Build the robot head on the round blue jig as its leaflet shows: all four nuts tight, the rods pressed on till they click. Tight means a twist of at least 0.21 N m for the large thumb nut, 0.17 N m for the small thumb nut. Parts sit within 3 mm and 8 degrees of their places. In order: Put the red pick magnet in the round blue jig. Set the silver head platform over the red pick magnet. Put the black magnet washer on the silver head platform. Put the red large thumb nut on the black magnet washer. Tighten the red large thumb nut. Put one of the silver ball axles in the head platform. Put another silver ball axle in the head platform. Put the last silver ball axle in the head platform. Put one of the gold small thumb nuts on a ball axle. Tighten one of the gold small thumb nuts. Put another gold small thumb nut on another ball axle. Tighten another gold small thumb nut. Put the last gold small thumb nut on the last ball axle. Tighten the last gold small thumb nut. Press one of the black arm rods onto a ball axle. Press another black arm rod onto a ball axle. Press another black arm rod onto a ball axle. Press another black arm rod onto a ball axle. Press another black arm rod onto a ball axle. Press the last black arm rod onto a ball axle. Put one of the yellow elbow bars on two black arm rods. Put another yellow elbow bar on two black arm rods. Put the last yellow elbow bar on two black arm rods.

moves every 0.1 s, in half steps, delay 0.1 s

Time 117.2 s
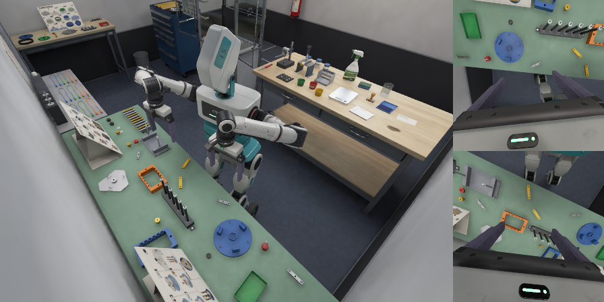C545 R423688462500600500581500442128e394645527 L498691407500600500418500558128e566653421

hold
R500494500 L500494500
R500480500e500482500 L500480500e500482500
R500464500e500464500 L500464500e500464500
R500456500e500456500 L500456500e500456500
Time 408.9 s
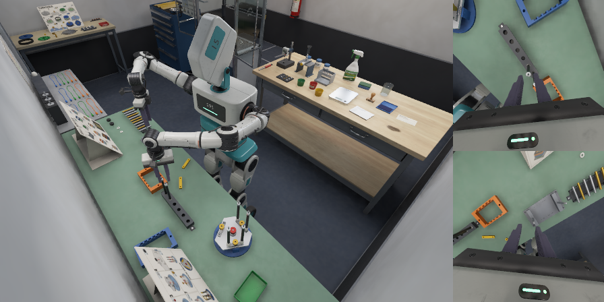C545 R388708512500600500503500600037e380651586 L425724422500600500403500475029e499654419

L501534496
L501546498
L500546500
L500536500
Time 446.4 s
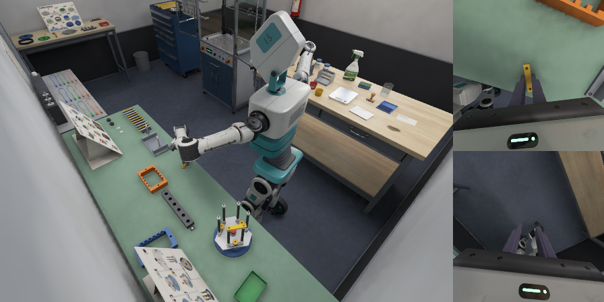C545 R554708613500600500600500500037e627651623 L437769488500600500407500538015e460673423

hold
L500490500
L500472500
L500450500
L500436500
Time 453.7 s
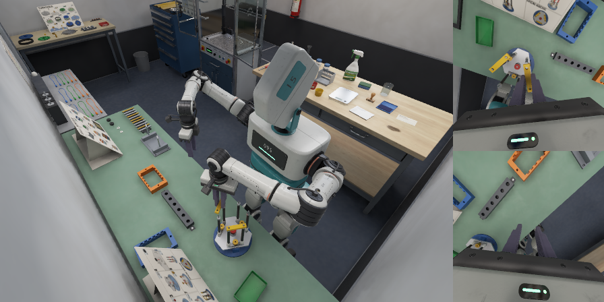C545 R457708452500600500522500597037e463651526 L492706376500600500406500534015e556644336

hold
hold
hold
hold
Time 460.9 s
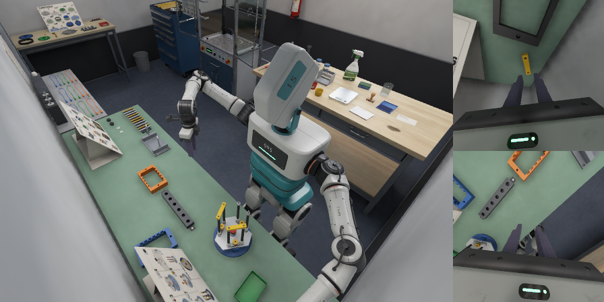C545 R457708452500600500523500597037e464651527 L519756239480587454592500461030e588675316

hold
hold
L500500500
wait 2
L500516497
L500532497
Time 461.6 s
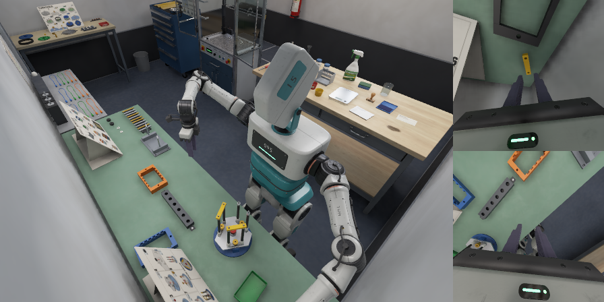C545 R457708453500600500523500597037e464651527 L519757239480587454592500461030e587676316

L500544497
L498544499
L498536499
L500524500500498500500
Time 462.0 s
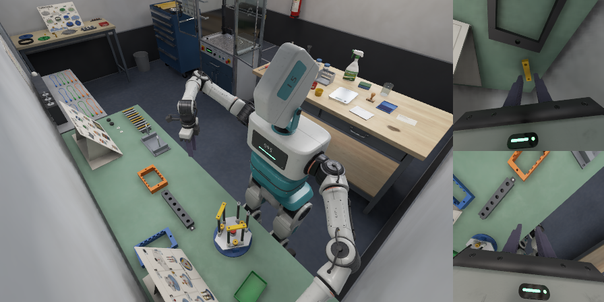C545 R457708452500600500523500597037e464651527 L519766239481587454592500461030e584681316

L500512500
hold
hold
L500500500500500500470
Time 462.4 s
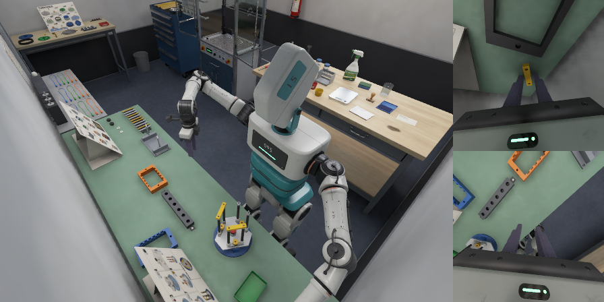C545 R457708453500600500523500597037e464651527 L519768239481587454593500462030e584682316

hold
hold
hold
hold
hold
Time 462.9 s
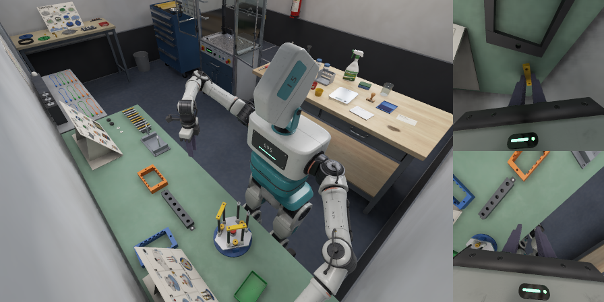C545 R457708453500600500523500597037e464651527 L519768239481587454593500462015e584682316

L500496500
L500480500
L500460500
L500442500
L500434500
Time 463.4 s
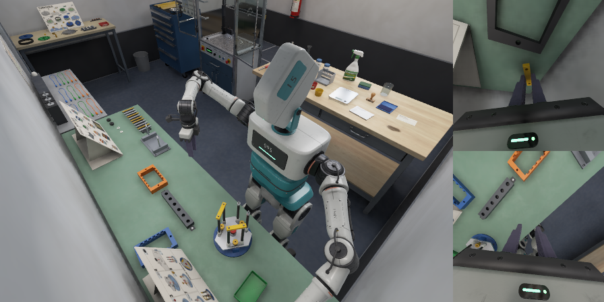C545 R457708452500600500523500597037e464651527 L519762239481587454592500462015e586677316

L500442500
L500456500
L500476500
hold
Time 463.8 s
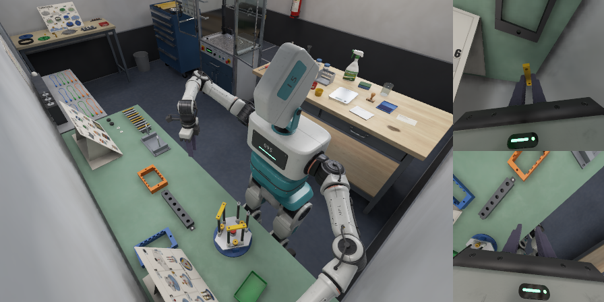C545 R457708453500600500523500597037e464651527 L519751239481587454593500462015e588673316

hold
hold
L499474502500506500500
L496442502500514500500
L493412510500520500500e526462502
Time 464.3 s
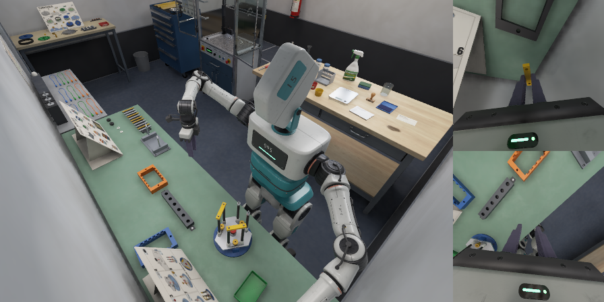C545 R457708452500600500523500597037e464651527 L519747238480587454591500459015e590671315

L485398521500526500500e525454503
L472398542500532500500
L457406563500536500500
L447428580501538498500
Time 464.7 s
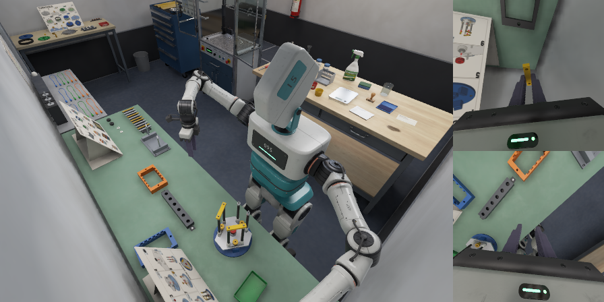C545 R457708452500600500523500597037e464651527 L514725245470586460580500441015e596662316

L436450595501540498500
L430472603500542500500
L430484607502544501500
L431490608502546501500e483492503
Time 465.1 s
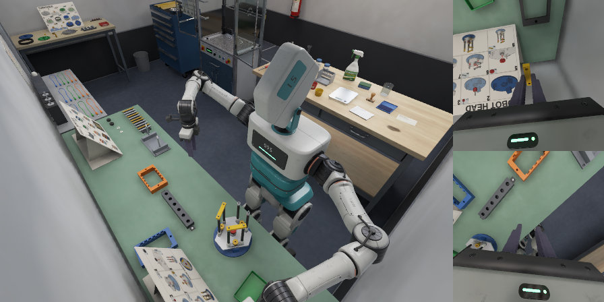C545 R457708453500600500523500597037e464651527 L500715266460587470559499419015e596659317

L431492608500546500500e479490505
L435490611500546500500
L441490615503548500500
L456490619503548500500
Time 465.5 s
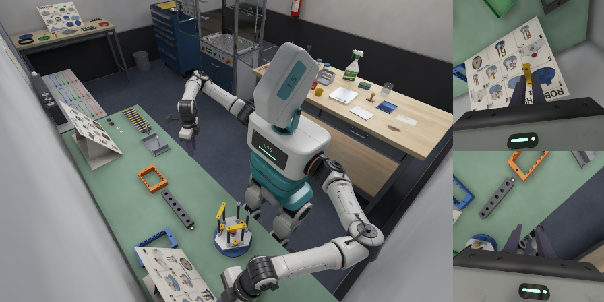C545 R457708453500600500523500597037e464651527 L486713290452587486527499404015e590657318

L472490623502548501500
L494488627502548501500
L516488625500546500500e516496499
L535488619500546500500e526492499
